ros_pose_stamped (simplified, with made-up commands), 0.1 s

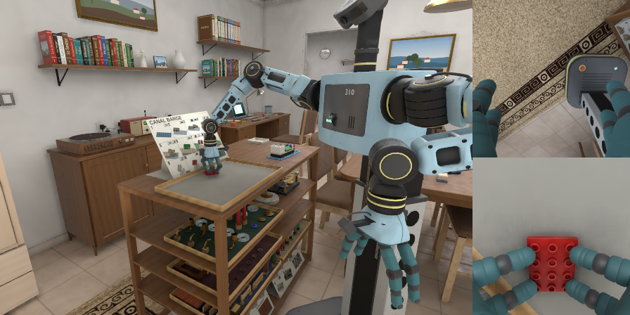R 425 -489 10, 1 0 -100, -16 99 0, 29, tips 19 -21 108, 19 24 109, -19 21 109, -19 -22 109. L 282 344 69, 0 0 -100, 0 -100 0, 112, tips 19 66 131, 19 -66 131, -19 -66 131, -19 66 131. Base. Camera 655 675 421, -28 -92 -27, -96 29 -2
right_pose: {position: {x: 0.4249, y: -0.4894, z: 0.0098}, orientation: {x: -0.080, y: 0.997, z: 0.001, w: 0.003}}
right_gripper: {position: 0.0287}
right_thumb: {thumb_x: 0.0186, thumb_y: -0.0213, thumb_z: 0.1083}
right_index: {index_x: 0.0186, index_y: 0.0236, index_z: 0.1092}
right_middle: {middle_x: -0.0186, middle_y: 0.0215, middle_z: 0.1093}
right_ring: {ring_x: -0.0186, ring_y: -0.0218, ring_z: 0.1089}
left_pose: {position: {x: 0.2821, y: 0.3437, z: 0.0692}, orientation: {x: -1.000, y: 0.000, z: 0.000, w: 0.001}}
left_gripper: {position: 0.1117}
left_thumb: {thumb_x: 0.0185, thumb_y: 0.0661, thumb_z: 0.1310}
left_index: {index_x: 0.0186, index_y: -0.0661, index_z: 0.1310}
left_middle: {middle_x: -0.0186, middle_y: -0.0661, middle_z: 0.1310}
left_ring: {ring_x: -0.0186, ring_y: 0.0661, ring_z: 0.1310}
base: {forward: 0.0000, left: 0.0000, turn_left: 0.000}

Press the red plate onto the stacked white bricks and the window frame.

right_pose: {position: {x: 0.4248, y: -0.4895, z: 0.0138}, orientation: {x: -0.080, y: 0.997, z: 0.001, w: 0.003}}
right_gripper: {position: 0.0247}
right_thumb: {thumb_x: 0.0186, thumb_y: -0.0189, thumb_z: 0.1073}
right_index: {index_x: 0.0186, index_y: 0.0218, index_z: 0.1088}
right_middle: {middle_x: -0.0186, middle_y: 0.0160, middle_z: 0.1065}
right_ring: {ring_x: -0.0186, ring_y: -0.0187, ring_z: 0.1069}
left_pose: {position: {x: 0.2822, y: 0.3436, z: 0.0691}, orientation: {x: -1.000, y: 0.000, z: 0.000, w: 0.001}}
